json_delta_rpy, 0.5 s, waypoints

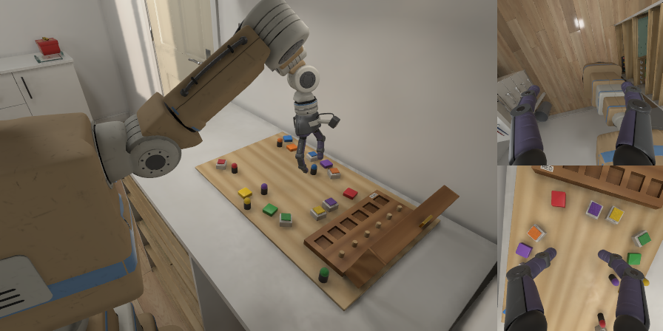R 100 -698 107, -22 -10 -97, -44 90 1, 66, tips 0 -46 146, 0 37 147. L 453 279 250, 0 0 -100, 0 -100 0, 126, tips 0 75 146, 0 -74 147. Base. Camera -452 -269 577, 75 -32 -58, -40 -92 -1

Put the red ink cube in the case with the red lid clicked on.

{"right": {"position": {"x": -62.8, "y": -85.8, "z": -25.8}, "rotation": {"roll": 0.8, "pitch": -2.9, "yaw": -0.1}, "grip": 0.31, "thumb": {"thumb_x": 0.0, "thumb_y": 12.6, "thumb_z": -1.0}, "index": {"index_x": 0.0, "index_y": -15.8, "index_z": -1.9}}, "left": {"position": {"x": 0.2, "y": -0.1, "z": 0.2}, "rotation": {"roll": 0.0, "pitch": -0.1, "yaw": 0.0}}, "base": {"forward": 0.0, "left": -0.1, "turn_left": 0.0}}
